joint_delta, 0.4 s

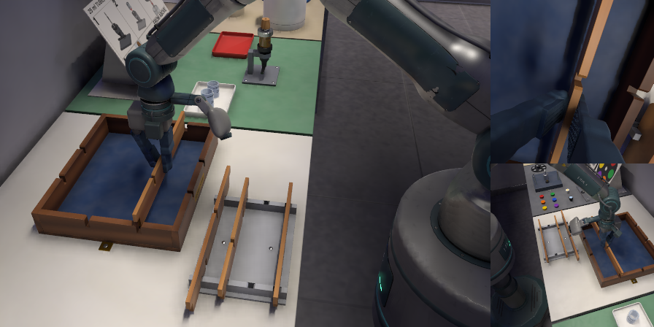R joints 9 53 82 0 45 -108, 666 -101 917, 0 0 -100, -99 -15 0, 7. Torso joints 266. Camera 242 647 1597, 23 -74 -63, -95 -31 1

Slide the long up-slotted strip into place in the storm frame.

R501494513498495502494
